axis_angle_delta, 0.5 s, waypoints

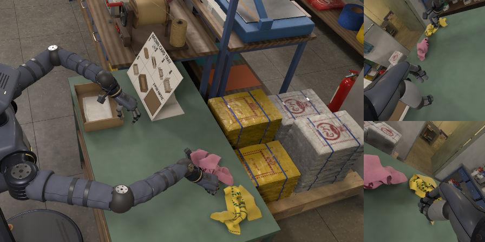R 753 -403 918, 11 -5 -99, 89 -44 12, 0, tips 16 46 123, 24 54 126, 6 51 124, -10 42 60, -22 41 54. L 557 20 1043, 0 0 -100, -76 65 0, 40, tips 15 -20 125, 24 -74 126, 6 -74 126, -10 -40 66, -21 -39 60. Base. Camera 70 -1060 2270, 41 56 -72, 86 -49 11

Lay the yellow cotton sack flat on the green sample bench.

right position: -1.5 -8.7 -2.6; rotation: 0.48 0.45 -0.75 9.8; gripper: 4.8; thumb: -0.2 -3.1 0.2; index: -0.1 2.4 -0.1; middle: 0.0 2.8 0.1; ring: 0.0 -0.2 0.5; little: 0.1 -0.2 0.4
left position: 0.0 -0.1 0.0; thumb: 0.0 0.0 0.0; index: 0.0 0.0 0.0; middle: 0.0 0.0 0.0; ring: 0.0 0.0 0.0; little: 0.0 0.0 0.0
